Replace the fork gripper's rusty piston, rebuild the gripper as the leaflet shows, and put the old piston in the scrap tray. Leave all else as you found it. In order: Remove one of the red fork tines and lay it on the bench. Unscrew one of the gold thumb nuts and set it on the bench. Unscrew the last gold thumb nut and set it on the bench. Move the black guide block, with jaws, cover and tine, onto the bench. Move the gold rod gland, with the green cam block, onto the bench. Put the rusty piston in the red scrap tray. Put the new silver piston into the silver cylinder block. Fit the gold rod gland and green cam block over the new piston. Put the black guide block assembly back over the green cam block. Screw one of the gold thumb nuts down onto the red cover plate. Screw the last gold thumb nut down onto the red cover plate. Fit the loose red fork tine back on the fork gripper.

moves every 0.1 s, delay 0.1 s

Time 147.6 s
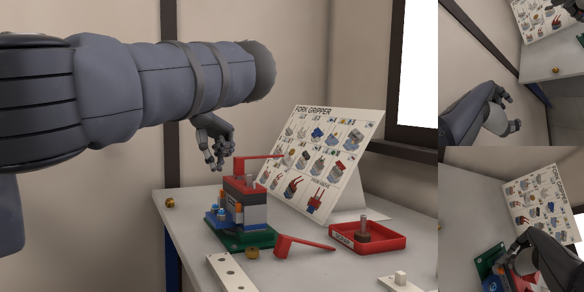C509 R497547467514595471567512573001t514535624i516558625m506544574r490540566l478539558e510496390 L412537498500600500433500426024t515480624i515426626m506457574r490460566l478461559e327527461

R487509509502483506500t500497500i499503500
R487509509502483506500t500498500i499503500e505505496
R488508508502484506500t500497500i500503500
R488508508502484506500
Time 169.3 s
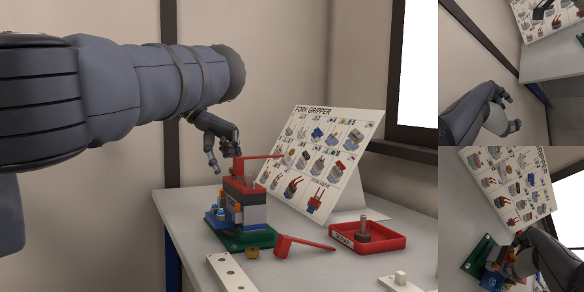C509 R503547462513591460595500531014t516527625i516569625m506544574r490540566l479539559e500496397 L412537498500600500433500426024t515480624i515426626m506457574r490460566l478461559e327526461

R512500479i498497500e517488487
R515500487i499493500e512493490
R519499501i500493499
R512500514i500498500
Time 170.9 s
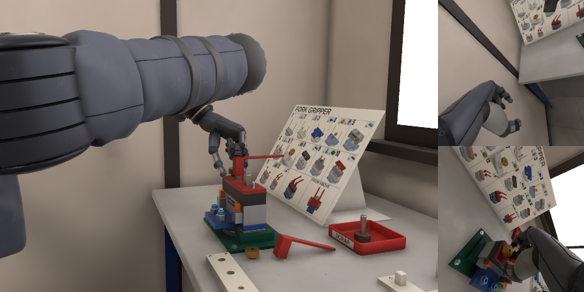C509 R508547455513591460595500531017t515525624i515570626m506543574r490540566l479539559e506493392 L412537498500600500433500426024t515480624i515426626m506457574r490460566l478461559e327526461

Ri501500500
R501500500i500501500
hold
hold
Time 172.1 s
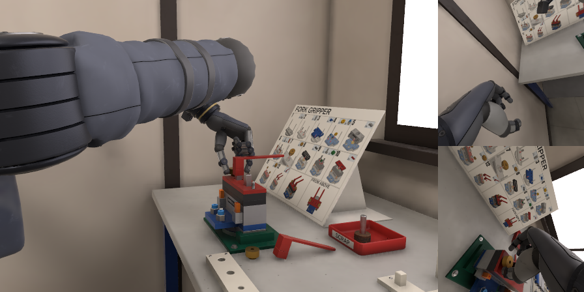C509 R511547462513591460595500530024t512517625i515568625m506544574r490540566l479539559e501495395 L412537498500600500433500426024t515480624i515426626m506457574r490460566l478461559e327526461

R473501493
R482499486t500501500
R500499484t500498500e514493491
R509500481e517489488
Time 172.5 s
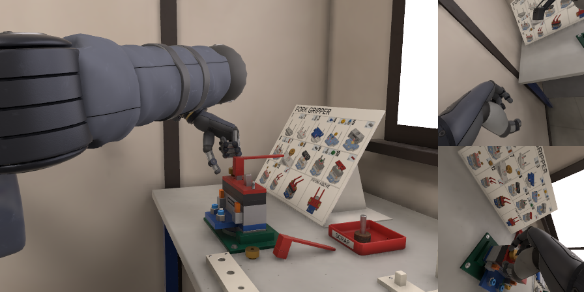C509 R503547461513591461595499531014t516527624i516570625m506544574r490540566l479539559e500496397 L412537498500600500433500426024t515480624i515426626m506457574r490460566l478461559e327526461

R511500478e516486488
R516500486i499492499e510488491
R520499501i500491499e502494497
R512499514i500497500
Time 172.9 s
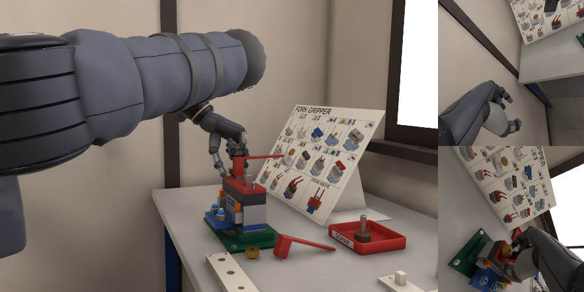C509 R509547455513591460595500531017t515525624i515570625m506543574r490540566l479539559e506491392 L412537498500600500433500426024t515480624i515426626m506457574r490460566l478461559e327527461

R501501519i500500501e485508512
R498500520i500502500e483514514
R497499519t505508500i500501500e483516513
R485501508t504510499e489511508
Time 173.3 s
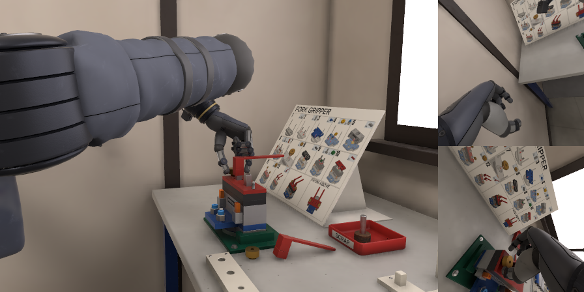C509 R511547462513591460595500530023t512518625i515568626m506543574r490540566l479539559e501494395 L412537498500600500433500426024t515480624i515426626m506457574r490460566l478461559e327527461

R473501494
R483499486t500501500
R501499483t499499500e516495490
R510500481e518489487
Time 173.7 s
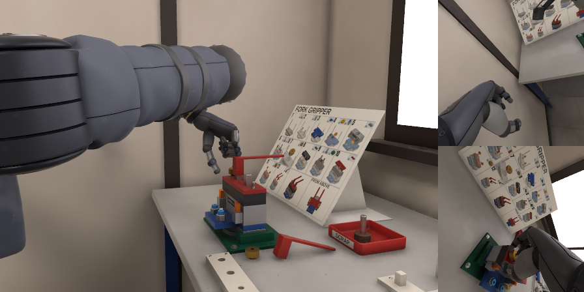C509 R503547462513591461595499531015t516527624i516569626m506544574r490540566l479539559e500496397 L411537498500600500433500426024t515480624i515426626m506457574r490460566l478461559e327527461

R511501479t499499500e516485487
R515500487i499492499e510487490
R519499501i500492498e502494497
R512499513i500498499
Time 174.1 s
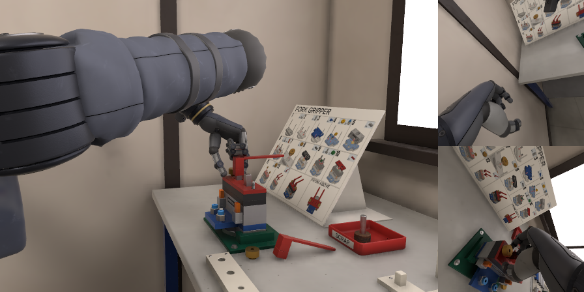C509 R507547455513591460595500531017t515526624i515572626m506544574r490540566l479539559e506491392 L412537498500600500433500426024t515480624i515426626m506457574r490460566l478461559e327527461

R502501519
R499500521t503503500i500502501
R497499519t507508500e482512513 L499500500
R484500508t506511499e491514507
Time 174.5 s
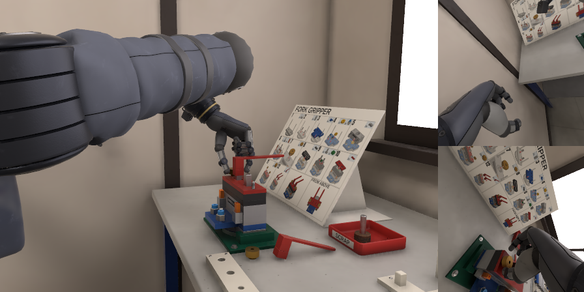C509 R511547460512591460595500530023t510517625i515568625m506544574r490540566l479539559e501492396 L412537498500600500433500426024t515480624i515426626m506457574r490460566l478461559e327527461

R473502494t503508499e500507501 L502500500
R484500486t500501500 L501499499
R501499483t499498500
R509499481e518491487
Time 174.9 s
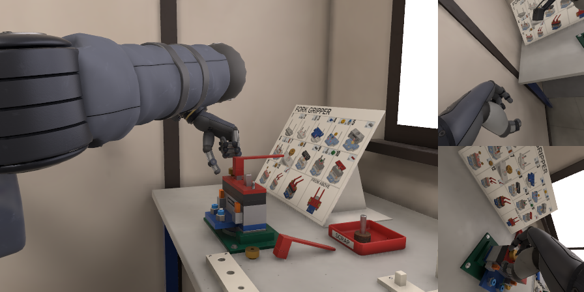C509 R503547461513591461595499531014t517527624i516570626m506544574r490540566l479539559e500496397 L412537498500600500433500426024t515480624i515426626m506457574r490460566l478461559e327526461

R511500479i499495499e516487488
R515500487i499491499e510489491
R519499501t499500500i499491498e502495498
R512499513i499498499e492500506
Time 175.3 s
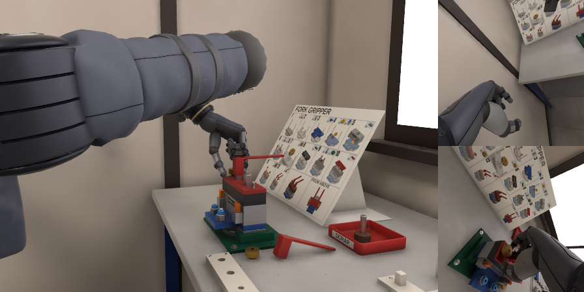C509 R508547455513591460595500531016t516525624i515569626m506544574r490540566l479539559e506491392 L412537498500600500433500426024t515480624i515426626m506457574r490460566l478461559e327527461

R502501519i500501500
R499500521
R497499519t506507500e482513514
R485500508t506511499e491513507
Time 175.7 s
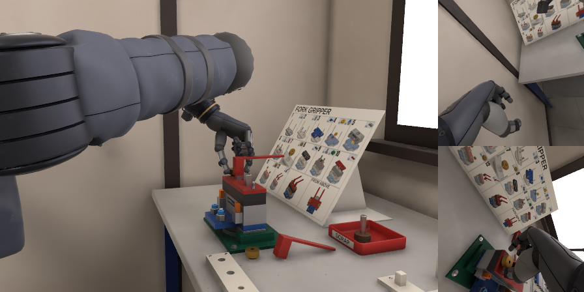C509 R511547460512591460595500530023t510518625i515568625m506544574r490540566l479539559e501493395 L412537498500600500433500426024t515480624i515426626m506457574r490460566l478461559e327527461

R473502494t503508499
R483500486t500501499
R501499483t499498500
R509499481e518491487
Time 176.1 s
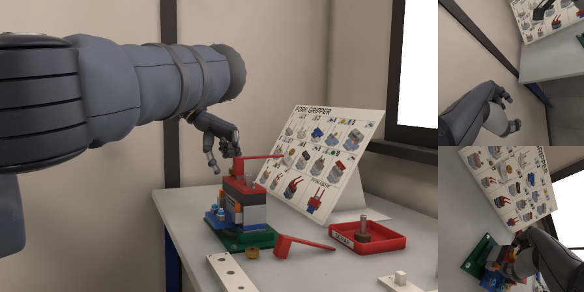C509 R503547461513591461595500531014t517527624i516569625m506544574r490540566l479539559e500496397 L412537498500600500433500426024t515480624i515426626m506457574r490460566l478461559e327526461

R511500479e516486487
R516500487i498492499e510489491
R519499500t499500500i499492499e503496497
R512499513i500498500e492500506
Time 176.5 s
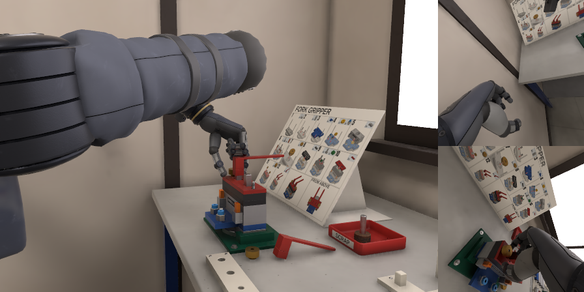C509 R509547455513591460595500531017t516525624i515570625m506543574r490540566l479539559e506492392 L412537498500600500433500426024t515480624i515426626m506457574r490460566l478461559e327527461

R502501519e484504512
R498500521i500501500e481510514
R497499520t506508500e481512513
R485500508t505510499e489512509
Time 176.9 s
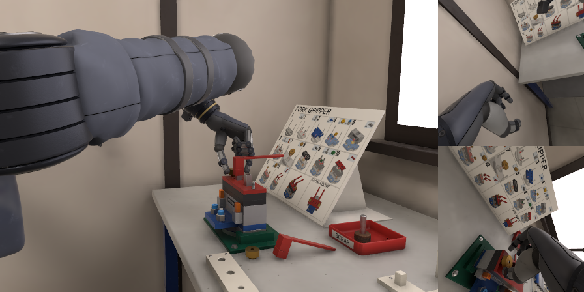C509 R511547461513591460595500530023t511517625i515568625m506543574r490540566l479539559e501493395 L412537498500600500433500426024t515480624i515426626m506457574r490460566l478461559e327526461

R473501493t503508499e500504501
R483500485t500501500
R501498484t499499500e515494490
R509500481t499498500e517490488
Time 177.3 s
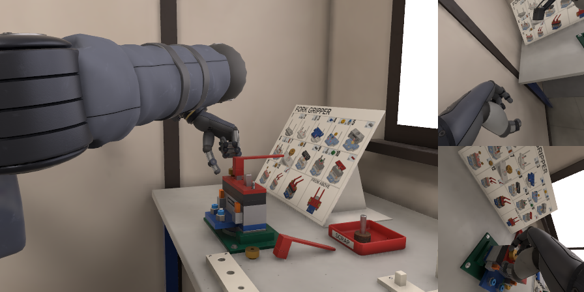C509 R503547462513591460595500531014t516527624i515569625m506544574r490540566l479539559e500496396 L412537498500600500433500426024t515480624i515426626m506457574r490460566l478461559e327527461

R511500479i499495499e516485487
R515499487i499492499
R519499501i500492499
R512501513i500498500
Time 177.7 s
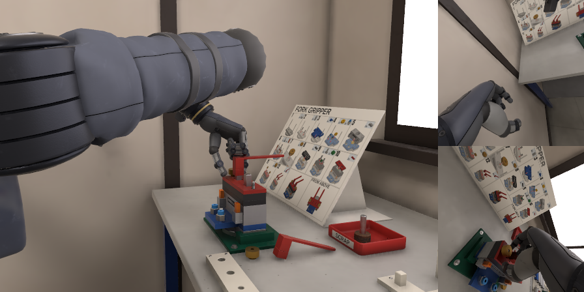C509 R508547455513591460595500531016t515526624i515569625m506543574r490540566l479539559e506491392 L412537498500600500433500426024t515480624i515426626m506457574r490460566l478461559e327526461

R502501519i500501500
R499500521t503503500i500501500
R498499519t506508500e482512513
R494500507t505511499e494512505
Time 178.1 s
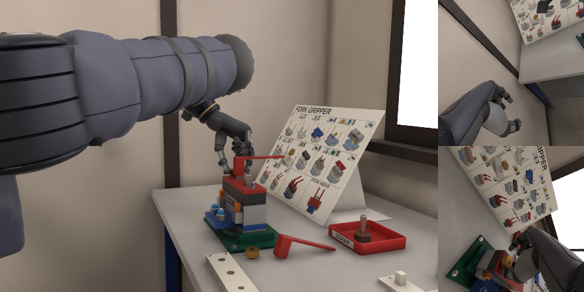C509 R511547462513591460595500530024t512517625i515568625m506543574r490540566l479539559e501493396 L411537498500600500433500426024t515480624i515426626m506457574r490460566l478461559e327526461

R489501493e506508498
R492500491t500501499e508506496
Rt499498500e502502500
hold
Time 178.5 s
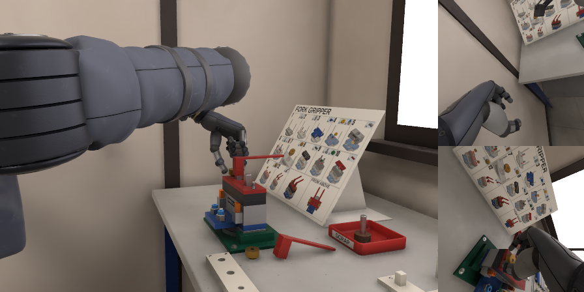C509 R508547462513591460595500530013t517527624i515568625m506544574r490540566l479539559e501497396 L412537498500600500433500426024t515480624i515426626m506457574r490460566l478461559e327527461

hold
hold
hold
R490500500
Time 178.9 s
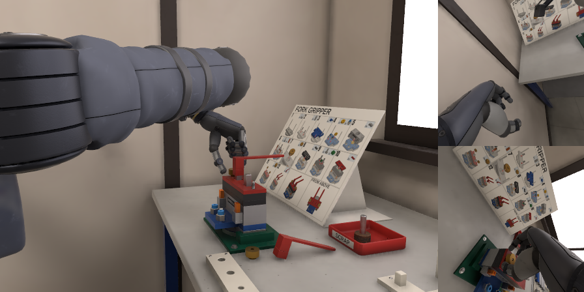C509 R507547462513591460595500530016t516525624i515568625m506544574r490540566l479539559e501497396 L412537498500600500433500426024t515480624i515426626m506457574r490460566l478461559e327527461

R483500500
R491500494
R504500487e513492491
R510500481e518488486
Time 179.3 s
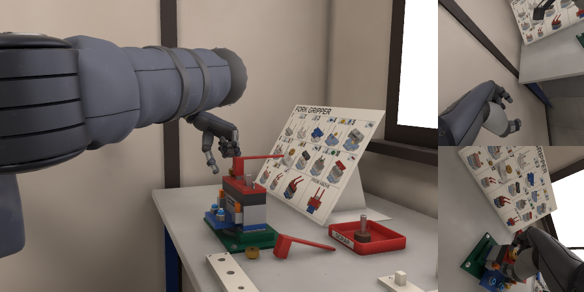C509 R503547461513591460595499531017t516525624i516570625m506544574r490540566l479539559e500497396 L411537499500600500433500426024t515480624i515426626m506457574r490460566l478461559e327527461

R511500478e517487487
R515500487i499492499e510488491
R519499501i500491499
R512500513i500498500
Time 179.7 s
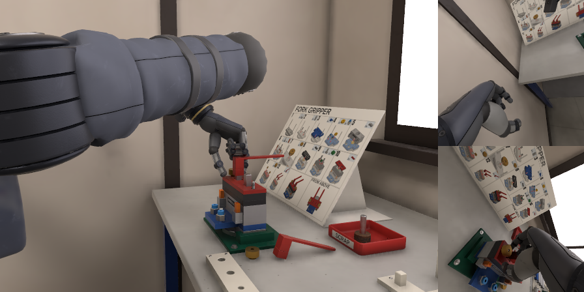C509 R507547455513591460595500531017t516525624i515571626m506544574r490540566l479539559e506492392 L412537498500600500433500426024t515480624i515426626m506457574r490460566l478461559e327526461

R502501519
R499500521i500502500
R496499520t506508500i500501500e481513513
R484499509t508512499e490512507 L500501501
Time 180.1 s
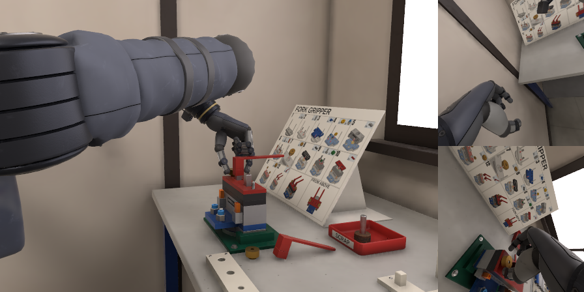C509 R511547461512591460595500530025t509516625i515568625m506543574r490540566l479539559e501494395 L412537498500600500433500426024t515480624i515426626m506457574r490460566l478461559e327526461

R473501494t504508499
R484499485t500501500
R501499483e515493490
R509500481t498498500e517487487
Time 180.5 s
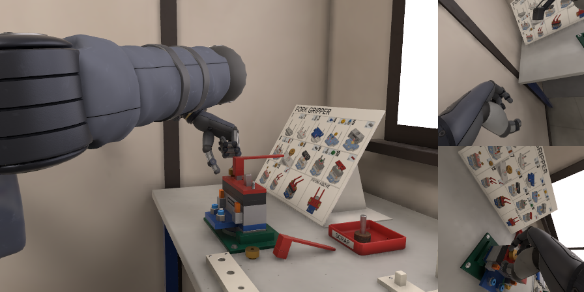C509 R503547461513591461595499531014t517527624i516569625m506544574r490540566l479539559e500496397 L411537498500600500433500426024t515480624i515426626m506457574r490460566l478461559e327526461

R513501477e518488486
R519501483t499499500i496496500e513494490
R523500494i497492499e506500496 L502497496
R513499511e493500504 L500499499
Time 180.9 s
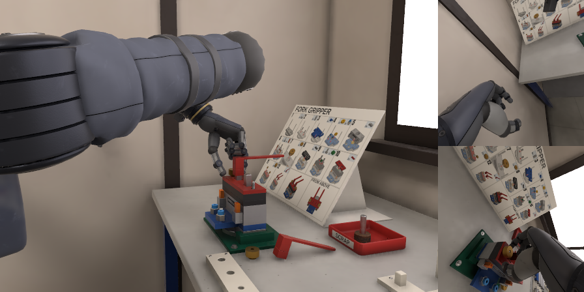C509 R507547457514591460595499531018t515526624i516573626m506544574r490540566l479539559e506492392 L411537499500600500433500426024t515480624i515426626m506457574r490460566l478461559e327527461

R501501520i500499500e483504513
R497500523e480510514
R496499520t506508499e481514513 L499500500
R485500507t506511499e489510508
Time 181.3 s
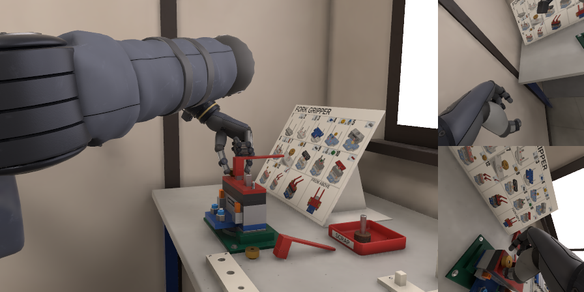C509 R511547462513591460595500530024t511517625i515569626m506543574r490540566l479539559e501494395 L411537498500600500433500426024t515480624i515426626m506457574r490460566l478461559e327527461

R472501493t503506499 L501500500
R483499486t500501500
R502499483t499498500e516494490 L501499499
R510500480e518488487
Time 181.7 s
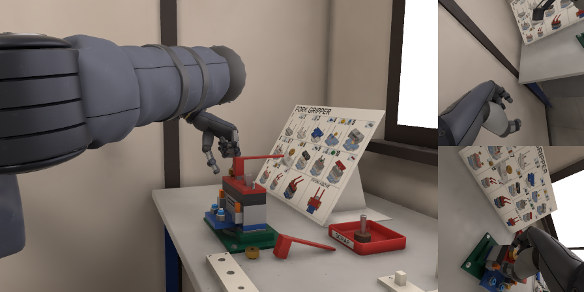C509 R503547462513591461595499531014t516527624i516569626m506543574r490540566l479539559e500496397 L411537498500600500433500426024t515480624i515426626m506457574r490460566l478461559e327526461

R514501476i498499499e518487486
R522502479e514493490
R529505487i495501500 L503496495
R521504500i496502500
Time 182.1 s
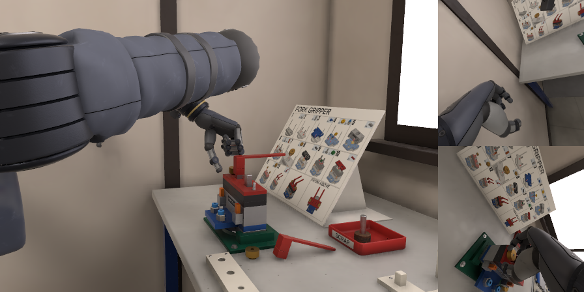C509 R506546459515591462594499533015t515525624i518567625m506544574r490540566l479539559e505491393 L411538499501600500433500426024t515480624i515426626m506457574r490460566l478461559e327527461

R503501517i499500500
R495500524 L497502503
R494499522t504508500e479511515 L496502502
R484499509t506512499e488513509 L498500500
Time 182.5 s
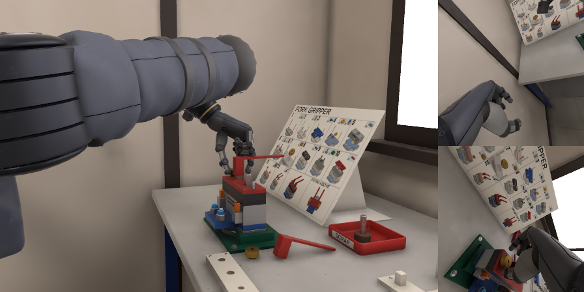C509 R511547460512591460595500530024t510517625i515569625m506544574r490540566l479539559e501494395 L412537498500600500432500426024t515480624i515426626m506457574r490460566l478461559e327527461

R473501494t503508499 L501499499
R483500486t501501500
R501499484e516493489
R510500480t499497500i499499500e518487487 L501500500
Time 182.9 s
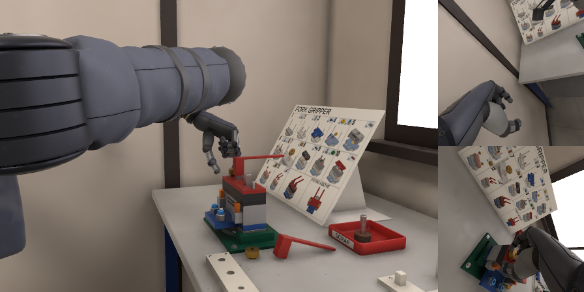C509 R503547462513591461595499531014t516528624i516570625m506544574r490540566l479539559e500497397 L411537498500600500433500426024t515480624i515426626m506457574r490460566l478461559e327526461

R513500476t499498500i498499500e518486486
R515502480 L502497495
R518505487 L504496494
R514504491i496500501
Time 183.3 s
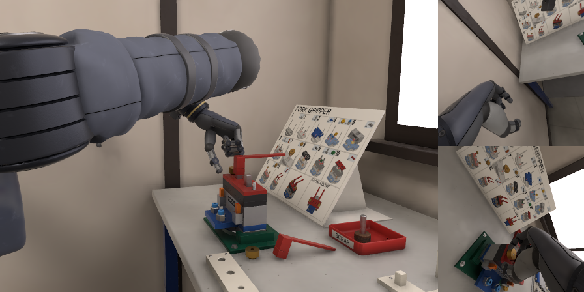C509 R505546459514591462594499533016t515525624i518568625m506544574r490540566l479539559e505492393 L411537499500600500433500426024t515480624i515426626m506457574r490460566l478461559e326526461

hold
R499500501i500499500 L498500501
R497500503 L496501501
R498500502 L497500500
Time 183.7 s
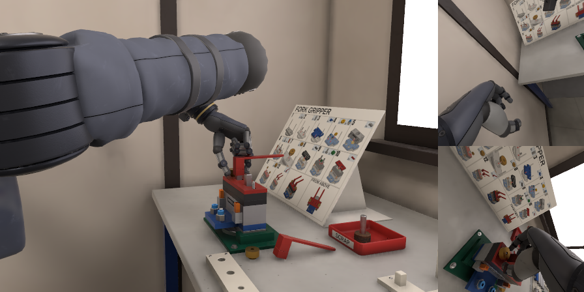C509 R509547456513591460595500530016t515525624i514569626m506543574r490540566l479539559e506492392 L412537498500600500432500426024t515480624i515426626m506457574r490460566l478461559e327527461

hold
hold
L501500500
hold
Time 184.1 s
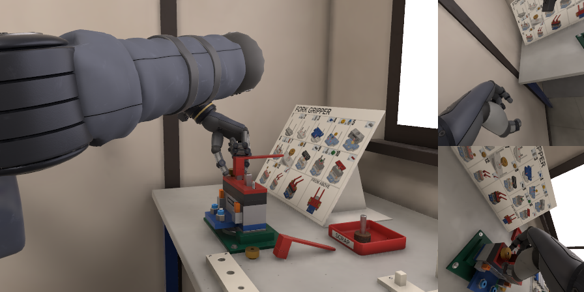C509 R509547456513591460595500530016t515525624i515568626m506543574r490540566l479539559e505493392 L411537498500600500433500426024t515480624i515426626m506457574r490460566l478461559e326526461

R501498500
R501491499 L501500500
R501481498
R500473498e499482496
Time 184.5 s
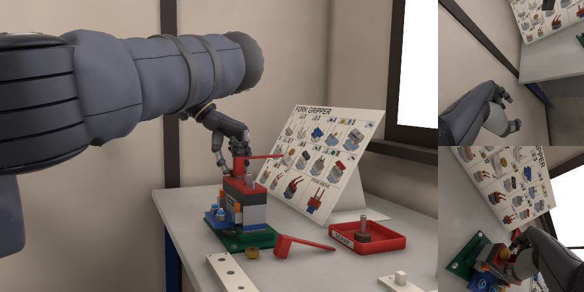C509 R509546457513591460595500530016t515525624i515568626m506543574r490540566l479539559e506492392 L411537498500600500433500426024t515480624i515426626m506457574r490460566l478461559e327527461

R500467496501499501500i500501500e499472493
R501466490503498501500e506468485
R503469483504497502500t500499500i500501500e513468477
R505480474506496503500i500501500e523475469
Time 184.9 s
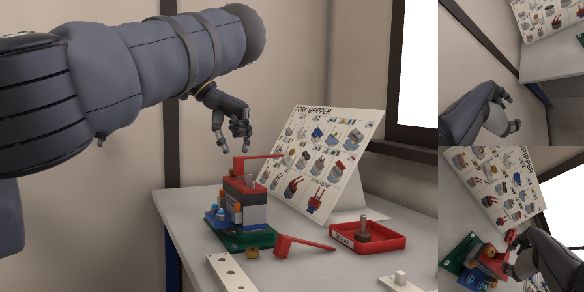C509 R509532454513592462595500532016t515525624i515569626m506544574r490540566l479539559e507481388 L412537499500600500433500426024t515480624i515426626m506457574r490460566l478461559e327527461

R506492467508495504500t500498500i500502500e531481460
R506503464508495505500e533490457
R505510464508495505500t500498500i500502500
R505513465508494504500t500498500
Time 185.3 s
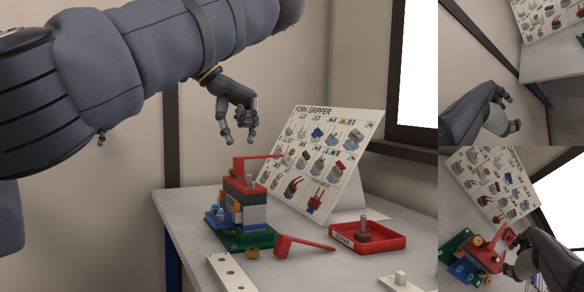C509 R511528441510596473592501538019t515523624i515571626m506544574r490540566l479539559e519473372 L412537498500600500433500426024t515480624i515426626m506457574r490460566l478461559e327526461

R505514466508494504500t500498500i500502500
R505515465508495504500
R505516466508495504500t500498500
R505520470507495504500
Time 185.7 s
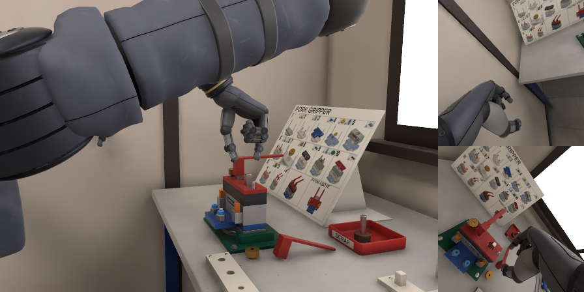C509 R513534427506599487589501547022t515521624i515573626m506544574r490540566l479539559e531476353 L412537498500600500433500426024t515480624i515426626m506457574r490460566l478461559e327527461

R504526475506496504500i499501500e513516465
R502531482504497503500 L500500500
R501534489502498501500
R501536493502499501500
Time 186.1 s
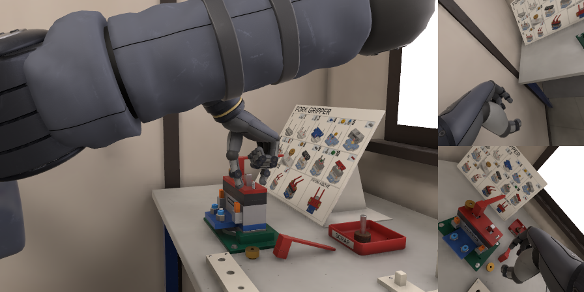C509 R515545416502600497585501552024t515520624i515574626m506544574r490540566l479539559e538484338 L412537498500600500433500426024t515480624i515426626m506457574r490460566l478461559e327527461

R501536494
R501536495501499501500e503515499
R501535495
R501529496501500500500
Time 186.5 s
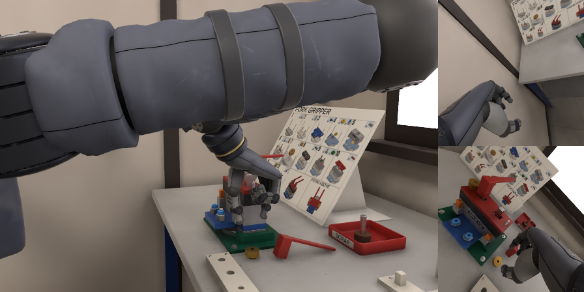C509 R515561413500600499584501554024t515520624i515574626m506544574r490540566l479539559e540492337 L412537498500600500433500426024t515480624i515426626m506457574r490460566l478461559e327527461

R501522497501500500500
R500512498
hold
hold
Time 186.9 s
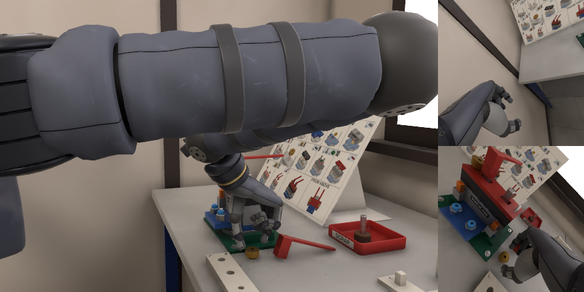C509 R516571412500600499584500554024t515520624i515574626m506544574r490540566l479539559e540497337 L412537498500600500433500426024t515480624i515426626m506457574r490460566l478461559e327527461

hold
hold
R501505500
R501510500501500500500t500504500i500495500
R500512500t500505500i500494500
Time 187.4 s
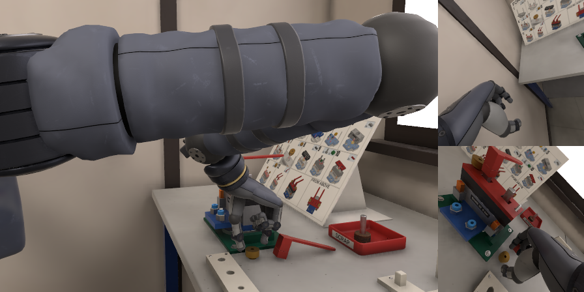C509 R516572412500600500584500554024t515520624i515574626m506544574r490540566l479539559e540498337 L412537498500600500433500426024t515480624i515426626m506457574r490460566l478461559e327527461

R500511500i500494500
R499507501t500504500i500493500
Rt500504500i500494500
Ri501493500
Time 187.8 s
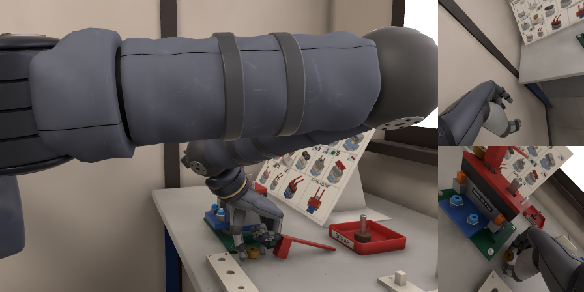C509 R516576412500600500584500554016t515525624i515568626m506543574r490540566l479539559e540500337 L412537498500600500433500426024t515480624i515426626m506457574r490460566l478461559e327527461

Rt500504500i500497499
Rt500505499i501491498
Rt502517495i503480493m500500497r500501498l500500498
Rt503528490i505471488r500500497
